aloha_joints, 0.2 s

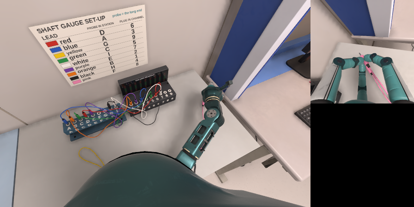R joints 51 17 92 59 -37 101, 522 -412 977, 61 -50 -62, -74 -7 -67, 4, tips 0 -4 146, 12 7 151, -12 7 151. Torso joints 704. Base. Camera 100 -14 1587, 55 -11 -83, -20 -98 0
[0.883, 0.292, 1.599, 1.032, -0.644, 1.762, 0.03, 0.000, -0.004, 0.146, 0.012, 0.007, 0.151, -0.012, 0.007, 0.151, 0.704, 0.000, 0.000, 0.000]

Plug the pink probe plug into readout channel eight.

[0.890, 0.282, 1.637, 1.127, -0.818, 1.462, 0.00, 0.000, -0.004, 0.146, -0.004, -0.002, 0.142, 0.004, -0.002, 0.142, 0.704, 0.000, 0.000, 0.000]
